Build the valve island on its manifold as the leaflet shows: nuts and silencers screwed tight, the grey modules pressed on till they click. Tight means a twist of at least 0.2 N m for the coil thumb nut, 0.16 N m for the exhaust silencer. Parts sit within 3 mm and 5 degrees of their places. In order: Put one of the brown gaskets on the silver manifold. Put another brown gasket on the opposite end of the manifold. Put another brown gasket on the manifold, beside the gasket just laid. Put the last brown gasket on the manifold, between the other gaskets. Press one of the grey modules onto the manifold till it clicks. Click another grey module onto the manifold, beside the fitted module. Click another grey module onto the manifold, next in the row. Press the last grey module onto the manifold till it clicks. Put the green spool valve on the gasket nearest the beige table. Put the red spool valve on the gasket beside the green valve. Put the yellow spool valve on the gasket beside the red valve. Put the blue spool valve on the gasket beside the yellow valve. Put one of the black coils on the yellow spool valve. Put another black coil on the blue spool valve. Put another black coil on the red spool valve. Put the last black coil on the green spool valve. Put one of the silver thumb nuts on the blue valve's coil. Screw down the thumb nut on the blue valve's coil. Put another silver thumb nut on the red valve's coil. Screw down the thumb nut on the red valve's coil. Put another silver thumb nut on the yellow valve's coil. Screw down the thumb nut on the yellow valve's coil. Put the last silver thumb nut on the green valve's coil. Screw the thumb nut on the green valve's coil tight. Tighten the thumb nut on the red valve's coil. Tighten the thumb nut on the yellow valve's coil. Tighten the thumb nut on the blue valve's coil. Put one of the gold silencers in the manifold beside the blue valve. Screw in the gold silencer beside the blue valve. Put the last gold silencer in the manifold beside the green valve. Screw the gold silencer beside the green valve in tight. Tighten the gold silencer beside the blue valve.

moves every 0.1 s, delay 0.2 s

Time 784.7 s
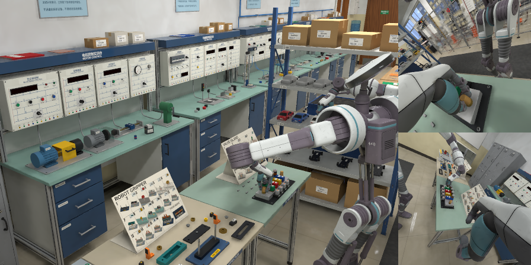C520 R713695881500600500407500463022t524529633i525588635m509554592e824644826 L594773764499600499402499482000t508457653i537432655m509444587e543677664

Lt500504500i501496499
Lt506508500i494493500
Lt512509500i488491500
Lt514507500i486493500
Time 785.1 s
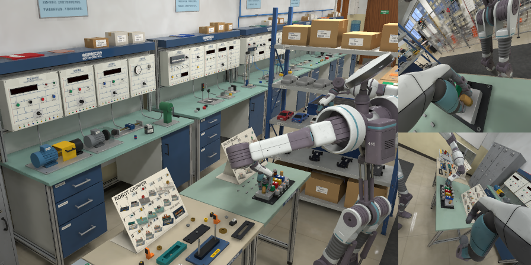C520 R713695881500600500407500463022t524529633i525588635m509554592e824644826 L594774765499600499402499482004t507461653i538428655m509444587e543677664

Lt511501499i491499499
Lt506492498i496508498
L500501500t503485497i500515497
Lt502484497i501516497
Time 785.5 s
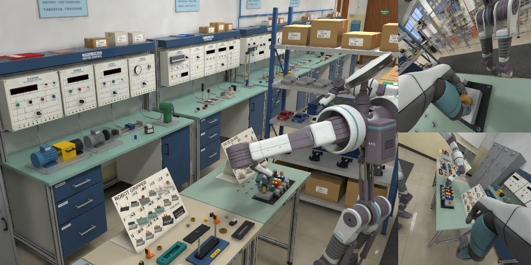C520 R713695881500600500407500463022t524529633i525588635m509554592e824644826 L594774765499600499402499482012t521466653i525423655m509444587e543677664

Lt499485497i503516496
Lt498484496
Lt497483496i504516495
Lt498482496i504516494
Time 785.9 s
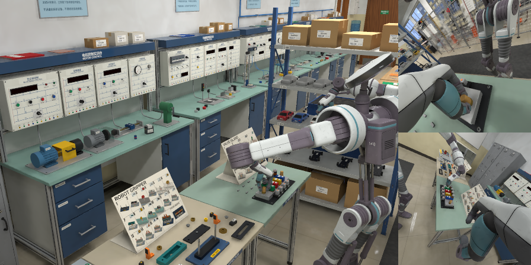C520 R714695881500600500407500463022t524529633i525588635m509554592e824644826 L594773765499600499402499482008t520464653i525427655m509444587e543677664

Lt498481496i504517494
Lt499481497i503517495
Lt501481497i502517495
Lt502481497i500518495
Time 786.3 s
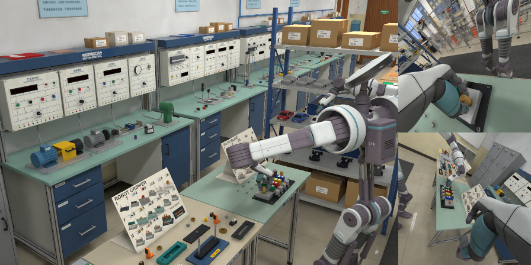C520 R713695881500600500407500463022t524529633i525588635m509554592e824644826 L594774764499600499402499482005t514461653i531428655m509444587e543677664

hold
Lt496498499i504501499
Lt495501500i505498499
Lt497503500i503497499
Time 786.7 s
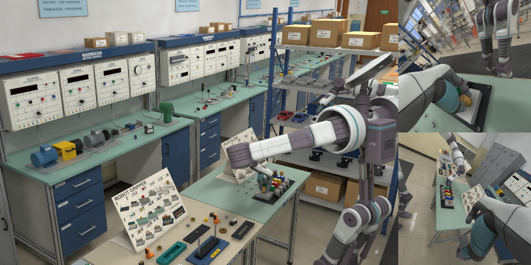C520 R713695881500600500407500463022t524529633i525588635m509554592e824644826 L594773764499600499402499482000t507456653i537432655m509444587e543677664

Lt503507500i497494500
Lt511509500i490492500
Lt515508500i486492500
Lt513504500i489497500
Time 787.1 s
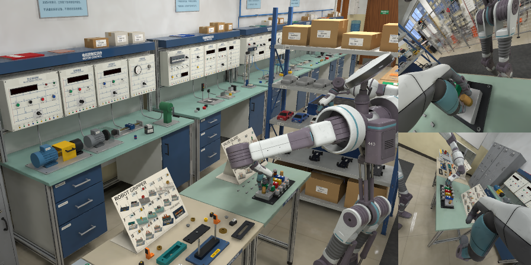C520 R713695881500600500407500463022t524529633i525588635m509554592e824644826 L594774765499600499402499482007t509463653i535426655m509444587e543677664

Lt507496499i494504499
Lt504488498i499513498
Lt502483497i501516497
Lt499484497i503516496
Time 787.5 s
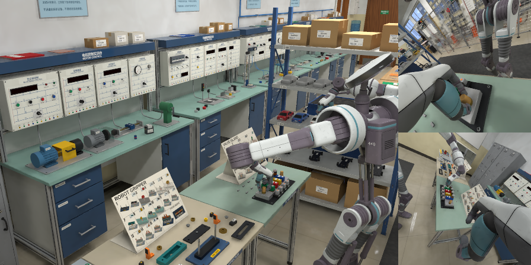C520 R713695881500600500407500463022t524529633i525588635m509554592e824644826 L594774765499600499402499482010t521465653i524424654m509444587e543677664

Lt498484496
Lt498484496i504516495
Lt498483496
Lt499482496i504517494
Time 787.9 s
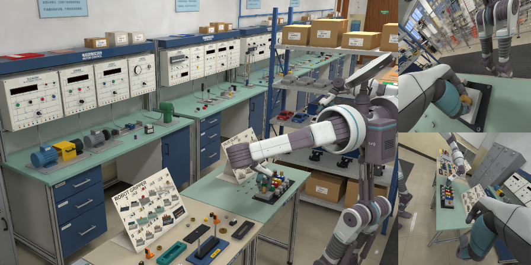C520 R713695881500600500407500463022t524529633i525588635m509554592e824644826 L594774765499600499402499482007t519463653i526426655m509444587e543677664

Lt499481496
Lt500481497i503518495
Lt501481497
Li498518495
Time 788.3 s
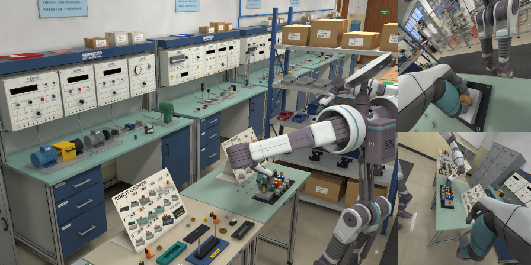C520 R713695881500600500407500463022t524529633i525588635m509554592e824644826 L594774764499600499402499482004t513461653i532428655m509444587e543677664

Lt496498499i502502499
Lt495501500i504499499
Lt496502500i504498499
Lt501505500i500495500
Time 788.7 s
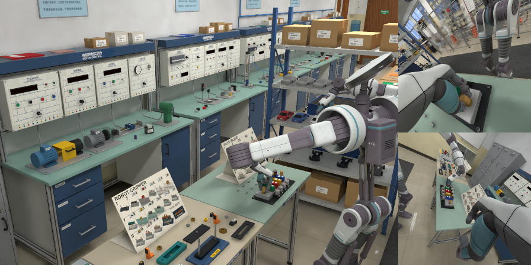C520 R713695881500600500407500463022t524529633i525588635m509554592e824644826 L594774764499600499402499482000t507457653i537432655m509444587e543677664

Lt508508500i493492500
Lt514509500i487492500
Lt514507500i487494500
Lt510500500i492501500
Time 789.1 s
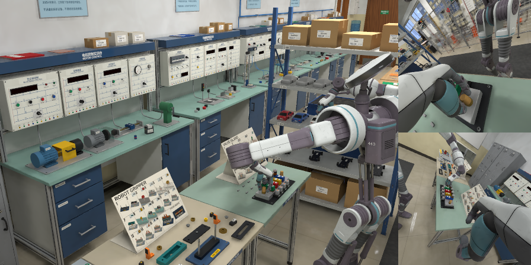C520 R713695881500600500407500463022t524529633i525588635m509554592e824644826 L594774765499600499402499482008t510463653i535425655m509444587e543677664

Lt505490498i497510498
Lt503483497i501516497
Lt499484497i502516496
Lt498485496i503516495
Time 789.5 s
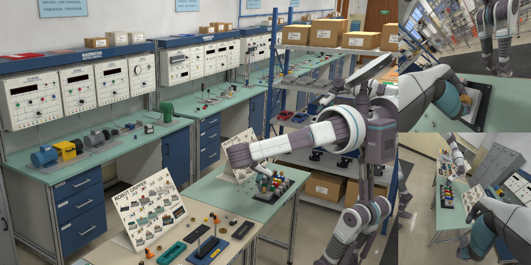C520 R713695881500600500407500463022t524529633i525588635m509554592e824644826 L594774765499600499402499482009t522464653i524425655m509444587e543677664

Lt498484496
Lt498483496i504516495
Lt498482496i504516495
Li504517495
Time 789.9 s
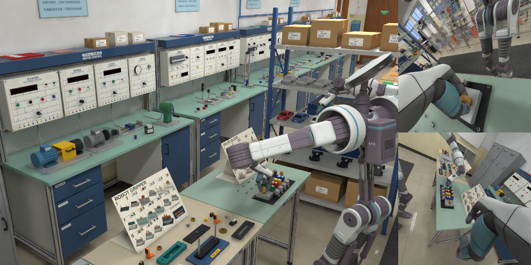C520 R713695881500600500407500463022t524529633i525588635m509554592e824644826 L594774764499600499402499482007t519463653i526426655m509444587e543677664

Lt500481497i503517495
Lt501481497i501518495
Lt502481497
Lt496496499i502503499
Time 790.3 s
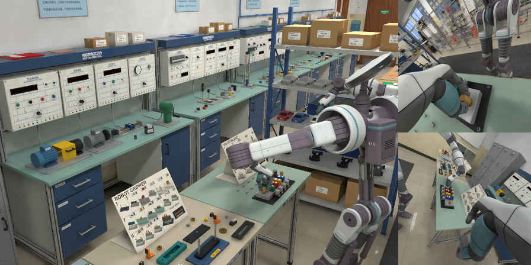C520 R713695881500600500407500463022t524529633i525588635m509554592e824644826 L594774765499600499402499482003t512460653i534429656m509444587e543677664

Lt495499500i503500499
Lt495501500i504499499
Lt499503500i502497500
Lt505507500i496494500
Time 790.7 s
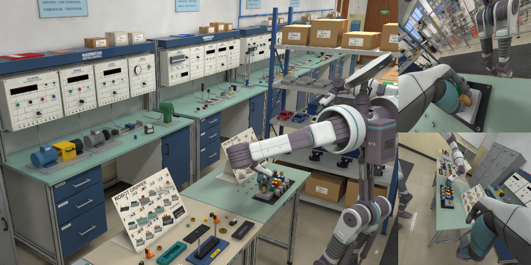C520 R713695881500600500407500463022t524529633i525588635m509554592e824644826 L594774764499600499402499482000t506457653i539431655m509444587e543677664

Lt512509500i489492500
Lt515508500i486493500
Lt511503500i489498500
Lt506494499i495506499
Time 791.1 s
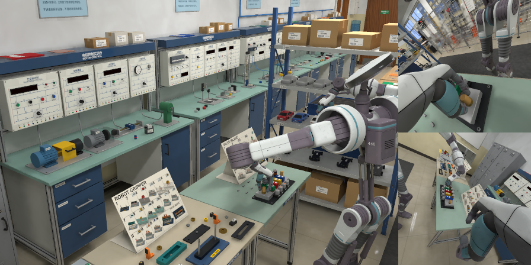C520 R713695881500600500407500463022t524529633i525588635m509554592e824644826 L594774765499600499402499482010t513465653i532424655m509444587e543677664

Lt504486497i500514497
Lt503483496i502516496
Lt499484496i502516495
Lt498484496i503516495
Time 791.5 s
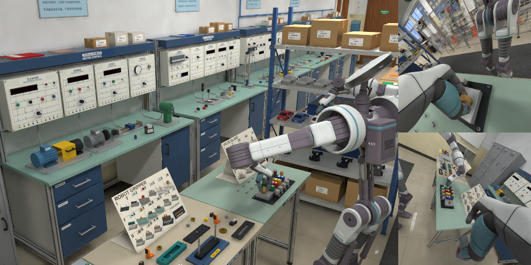C520 R713695881500600500407500463022t524529633i525588635m509554592e824644826 L594774765499600499402499482008t521464653i524426655m509444587e543677664

Li504516495
Lt498483496i505516495
Lt499482497i504517495
Lt500481497i503517495
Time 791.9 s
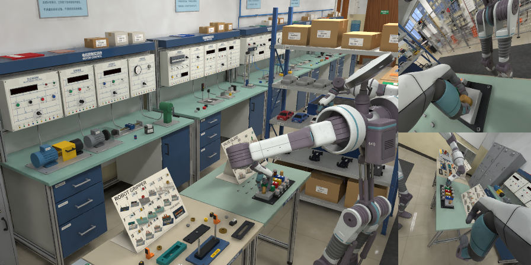C520 R713695881500600500407500463022t524529633i525588635m509554592e824644826 L594774765500600499402499482007t518463653i527427655m509444587e543677664

Lt501481497i501517495
Lt502481497i499518495
hold
Lt496498500i503502499
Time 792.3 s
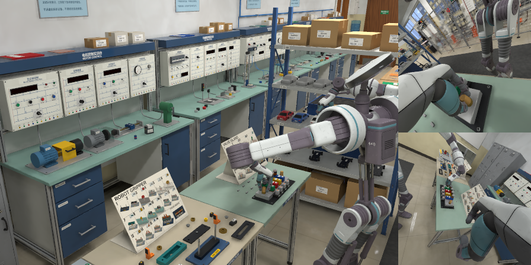C520 R713695881500600500407500463022t524529633i525588635m509554592e824644826 L594774764499600499402499482001t511459653i535430656m509444587e543677664

Lt494500500i505500499
L500502501t496502499i504498499
Lt502505500i499495500
Lt509509500i491492500
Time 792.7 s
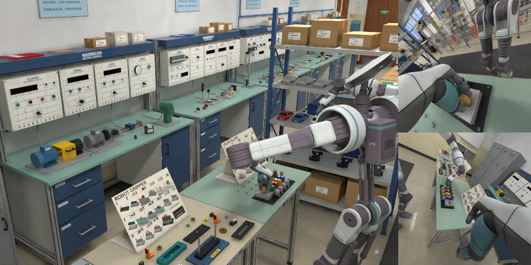C520 R713695881500600500407500463022t524529633i525588635m509554592e824644826 L594774765499600499402499482000t505458653i539431655m509444587e543677664

Lt514509500i486492500
Lt514505500i488496500
Lt508498499i493503499
Lt504489498i498511498
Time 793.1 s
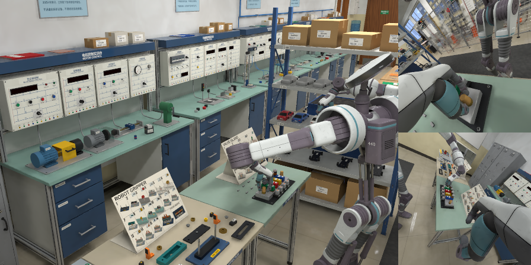C520 R713695881500600500407500463022t524529633i525588635m509554592e824644826 L594774765499600499402499482012t516466653i529423655m509444587e543677664

Lt503484496i501516496
Lt499484497i502516496
Li503516495
Lt498484496i504516495
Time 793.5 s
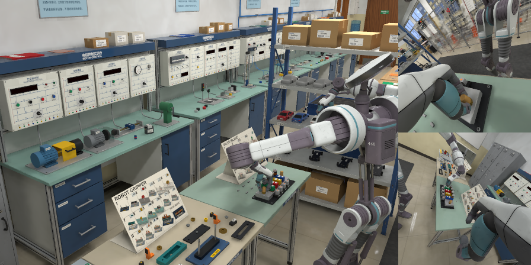C520 R713695881500600500407500463022t524529633i525588635m509554592e824644826 L594774765499600499402499482008t521464653i524426655m509444587e543677664

Lt498483496i505516495
Lt498482496i505517495
Lt499481496
Lt500481497i502518495
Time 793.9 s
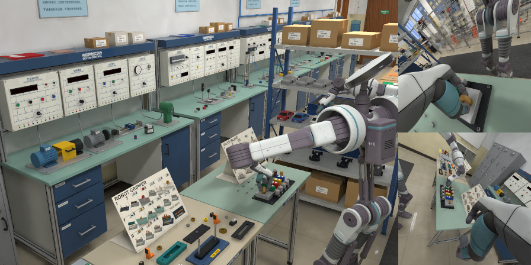C520 R713695881500600500407500463022t524529633i525588635m509554592e824644826 L594774765499600499402499482007t517463653i528427655m509444587e543677664

Lt502481497
Li499517494
Lt497497500i503503499
Lt495500500i504500499
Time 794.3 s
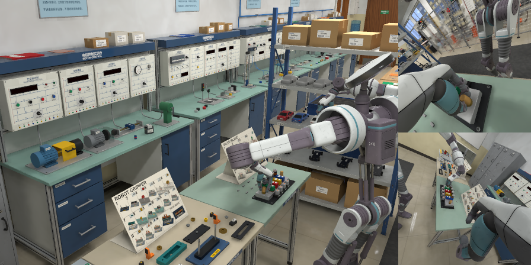C520 R713695881500600500407500463022t524529633i525588635m509554592e824644826 L594774764499600499402499482000t510458653i535431656m509444587e543677664

Lt495502500i504499500
Lt499504500i500496500
Lt506508500i494493500
Lt513509500i488492500
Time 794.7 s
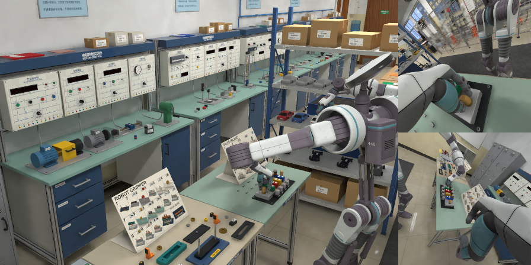C520 R713695881500600500407500463022t524529633i525588635m509554592e824644826 L594774765499600499402499482000t504458653i540431655m509444587e543677664

Lt515507500i487493500
Lt511501499i491499499
Lt506492498i496508498
Lt503485497i500515497
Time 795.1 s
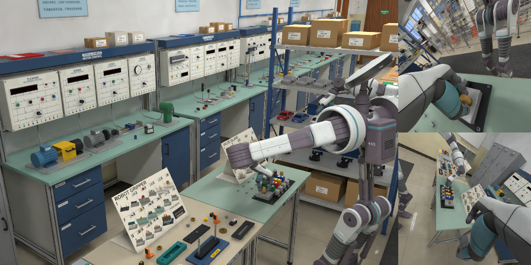C520 R713695881500600500407500463022t524529633i525588635m509554592e824644826 L594774765499600499402499482013t520467653i526422655m509444587e543677664

Lt502484497i501516497
Lt499485497i503516496
Lt498484496
Lt497483496i504516495
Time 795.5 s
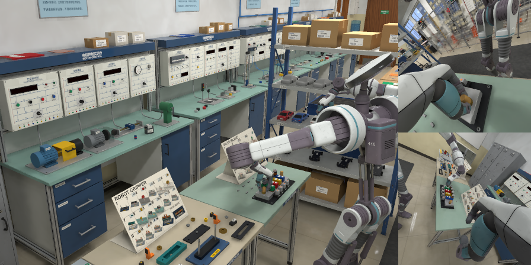C520 R713695881500600500407500463022t524529633i525588635m509554592e824644826 L594774765499600499402499482008t521464653i524426655m509444587e543677664

Li504516494
Lt498482496i504517494
Lt499481497i504517495
Lt500480497i502518495
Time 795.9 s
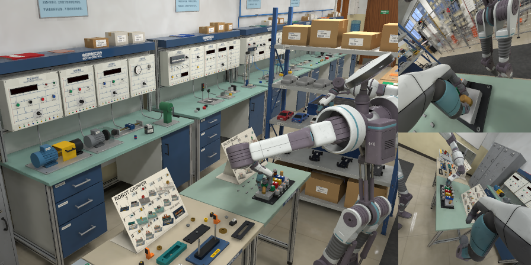C520 R713695881500600500407500463022t524529633i525588635m509554592e824644826 L594774764500600499402499482006t517463653i528427655m509444587e543677664

hold
Lt504483497i497517494
Lt496499500i503501499
Lt495502500i505499499
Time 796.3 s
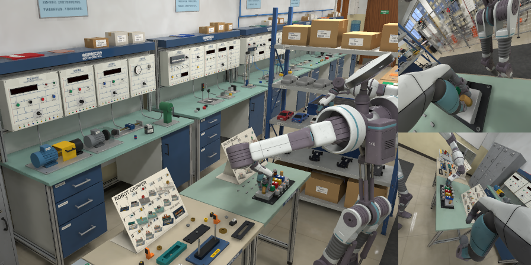C520 R713695881500600500407500463022t524529633i525588635m509554592e824644826 L594774764499600499402499482000t508457653i536432655m509444587e543677664

Lt497504500i503497500
L500501501t503507500i497493500
Lt510509500i490491500
Lt515508500i486492500
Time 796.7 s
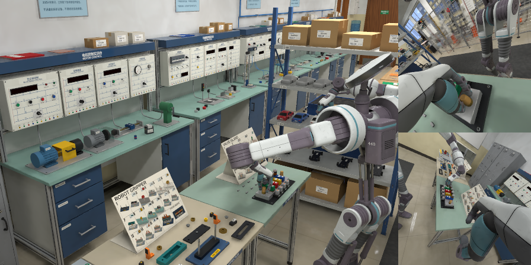C520 R713695881500600500407500463022t524529633i525588635m509554592e824644826 L594774765499600499402499482001t504459653i540430655m509444587e543677664

Lt513504500i489497500
Lt508496499i494505499
Lt504487498i499513498
Lt502483496i501516496
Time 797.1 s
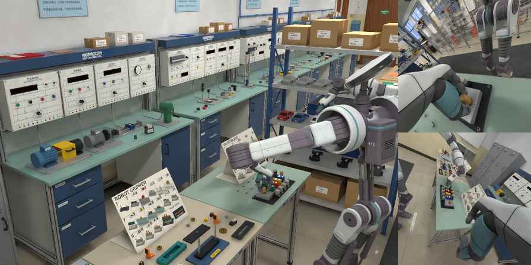C520 R713695881500600500407500463022t524529633i525588635m509554592e824644826 L594774765499600499402499482013t520467653i525422655m509444587e543678665

Lt498484497i502516496
Lt498484496i503516495
Lt498484496i504516495
Lt498483496i505516495
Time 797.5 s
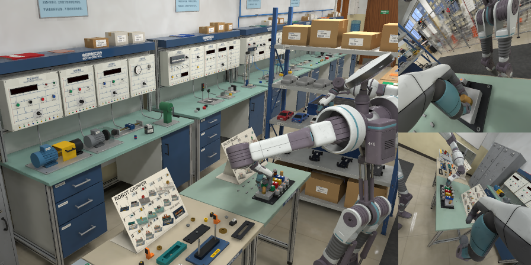C520 R713695881500600500407500463022t524529633i525588635m509554592e824644826 L594774765499600499402499482008t521464653i524426655m509444587e543678664

Lt498482496i505517494
Lt499481496
Lt500481497i502518495
Lt502481497i500518495
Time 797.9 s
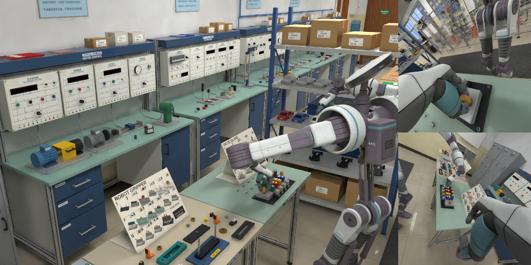C520 R713695881500600500407500463022t524529633i525588635m509554592e824644826 L594774765499600499402499482005t515462653i531427655m509444587e543678664

hold
Lt497498500i502502499
Lt495501500i504499499
Lt496502500i504498500
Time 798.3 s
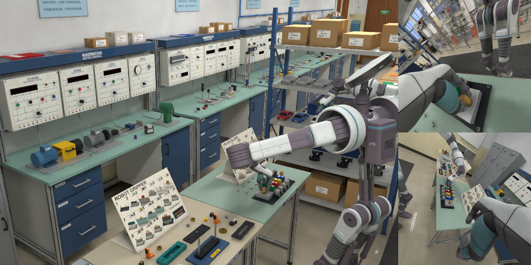C520 R713695881500600500407500463022t524529633i525588635m509554592e824644826 L594774764499600499402499482000t509457653i537432655m509444587e543677664

Lt500505500i499495500
Lt508508500i493492500
Lt514509500i487492500
Lt514507500i487494500
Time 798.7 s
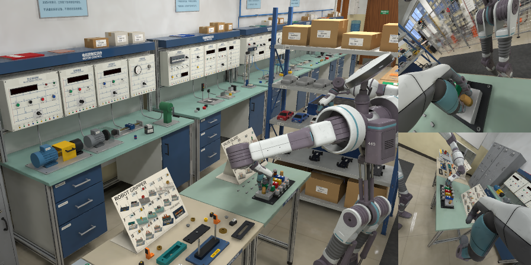C520 R713695881500600500407500463022t524529633i525588635m509554592e824644826 L594774765499600499402499482005t507461653i537427655m509444587e543678665

Lt509500499i491501499
Lt505491498i497510498
Lt503484497i501516497
Lt499484497i502516496
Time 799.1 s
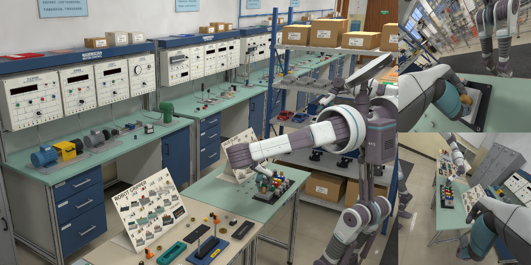C520 R713695881500600500407500463022t524529633i525588635m509554592e824644826 L594774765499600499402499482012t521466653i524423654m509444587e543678664

Li503516496
Lt498484496i504515495
Lt498483496i504516495
Lt498482496i504516494
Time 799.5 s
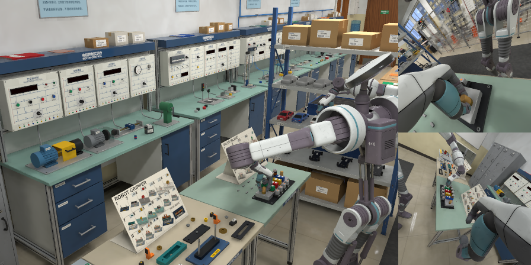C520 R713695881500600500407500463022t524529633i525588635m509554592e824644826 L594774765499600499402499482008t520464653i525426655m509444587e543678664

Lt499482497i504517495
Lt500481497
Lt501481497i501518495
Lt503482497
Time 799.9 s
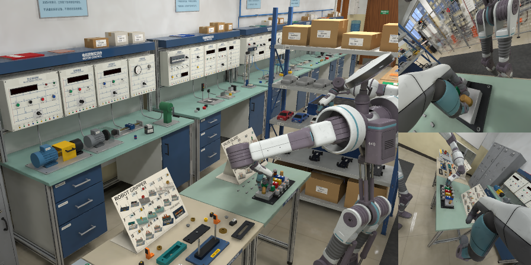C520 R713695881500600500407500463022t524529633i525588635m509554592e824644826 L594774765499600499402499482004t513461653i532428656m509444587e543677664

Lt497497500i503503499
Lt496500500i503500499
Lt495502500i504498500
Lt498504500i501497500
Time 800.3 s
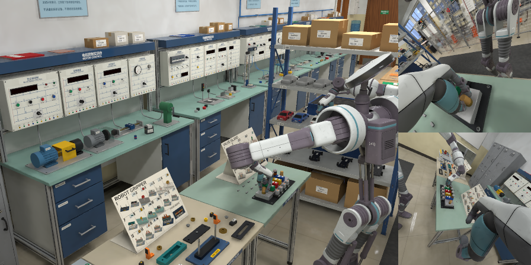C520 R713695881500600500407500463022t524529633i525588635m509554592e824644826 L594774764499600499402499482000t507457653i538432655m509444587e543677664

Lt505507500i496494500
Lt512509500i489492500
Lt515508500i486493500
Lt511503500i489498500
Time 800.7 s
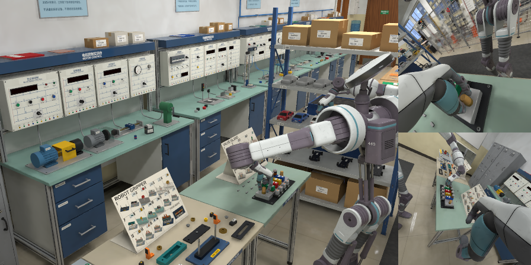C520 R713695881500600500407500463022t524529633i525588635m509554592e824644826 L594774765499600499402499482006t508462653i537427655m509444587e543678665

Lt507494499i495506499
Lt504486497i500514497
Lt503483496i502516496
Lt499484496i503516495
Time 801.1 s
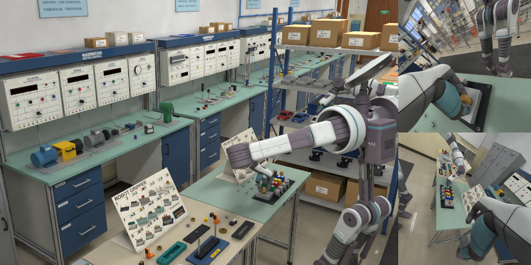C520 R713695881500600500407500463022t524529633i525588635m509554592e824644826 L594774765499600499402499482009t521465653i524425655m509444587e543678664

Lt498484496
Lt498484496i504516495
Lt498483497i504516495
Lt499482497i504517495
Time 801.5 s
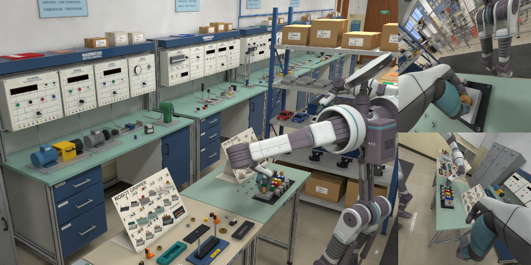C520 R713695881500600500407500463022t524529633i525588635m509554592e824644826 L594774765499600499402499482007t519463653i526426655m509444587e543678664

L500501500t499481497
L500501500t500481497i501518495
Lt502481497
Li499518494
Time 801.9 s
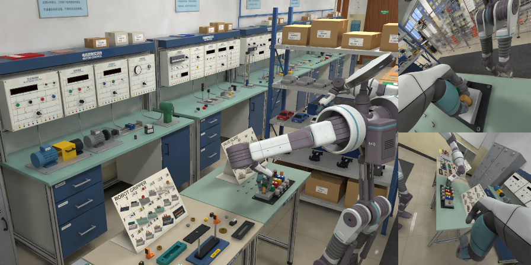C520 R713695881500600500407500463022t524529633i525588635m509554592e824644826 L594774765499600499402499482003t512460654i532428656m509444587e543677664

Lt497498500i504502499
Lt496502500i505499500
Li503497500
Lt502506500i498494500
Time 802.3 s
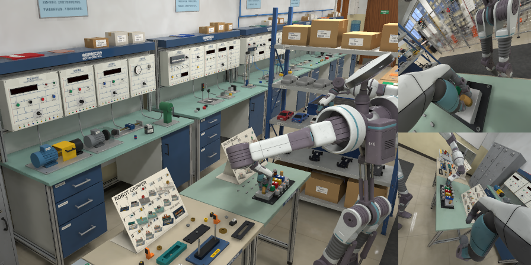C520 R713695881500600500407500463022t524529633i525588635m509554592e824644826 L594774764499600499402499482000t506456653i538432655m509444587e543677664

Lt508509500i491492500
Lt514509500i486492500
Lt513505500i488496500
Lt509498499i493503499
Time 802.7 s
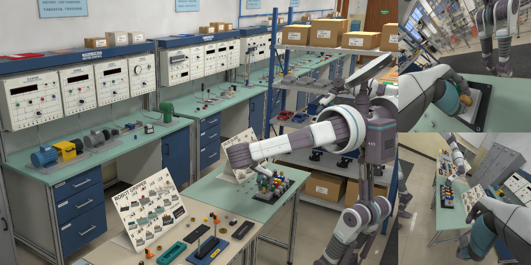C520 R713695881500600500407500463022t524529633i525588635m509554592e824644826 L594774765499600499402499482009t511464653i534425655m509444587e543678664

Lt504489497i498511497
Lt503484496i501516496
Lt499484497i502516496
L500500500i503516496
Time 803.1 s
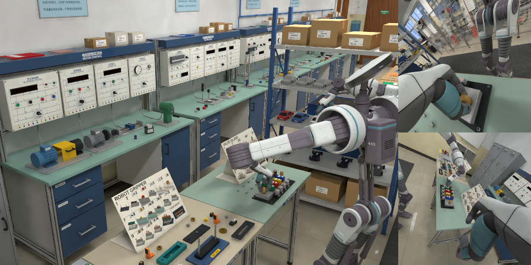C520 R713695881500600500407500463022t524529633i525588635m509554592e824644826 L594774765499600499402499482008t521464653i524426655m509444587e543678664

Lt498484496i504516495
Lt498483496i505516495
Lt498482496
Lt499481496i503517494
Lt500481497i502517495
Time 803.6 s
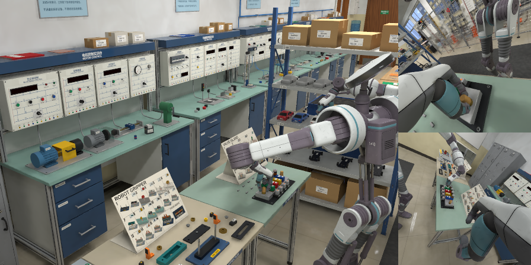C520 R713695881500600500407500463022t524529633i525588635m509554592e824644826 L594774765499600499402499482007t518463653i527427655m509444587e543678664

Lt501481497i501518495
hold
Lt496497500i503503499
Lt496500500i505500499
